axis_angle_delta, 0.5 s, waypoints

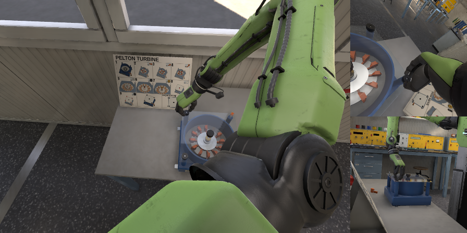R 391 -328 178, 3 -11 -99, 31 94 -10, 19, tips 14 31 124, 24 65 126, 7 64 126, -10 43 56. Base. Head -37 57. Camera 108 -43 756, 43 -33 -84, -61 -80 0

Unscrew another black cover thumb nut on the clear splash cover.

position: -0.1 0.1 0.1; rotation: -0.13 0.33 -0.93 0.2; gripper: 3.6; thumb: 0.1 -1.1 0.0; index: -0.1 1.0 -0.1; middle: 0.0 1.2 -0.1; ring: 0.0 -0.2 0.4
base: 0.0 0.0 0.0
